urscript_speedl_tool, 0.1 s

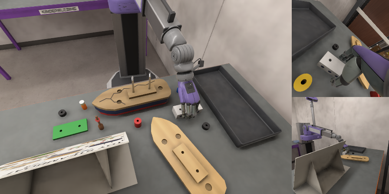R 190 538 368, 1 100 0, 30 0 -95, 68, tips 15 6 122, 21 89 123, 4 89 123, -12 89 119, -28 90 104. Base. Camera 574, 1 79 62, 100 -1 0

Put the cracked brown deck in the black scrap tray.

speedl(in_tool([-0.028, -0.018, -0.179, 0.04, 0.09, 0.00]), a=5)
rq_move(67)
set_thumb([0.000, 0.000, 0.000])
set_index([0.000, 0.000, 0.000])
set_middle([0.000, 0.000, 0.000])
set_ring([0.000, 0.000, 0.000])
set_little([0.000, 0.000, 0.000])
set_base([0.000, 0.000, 0.00])
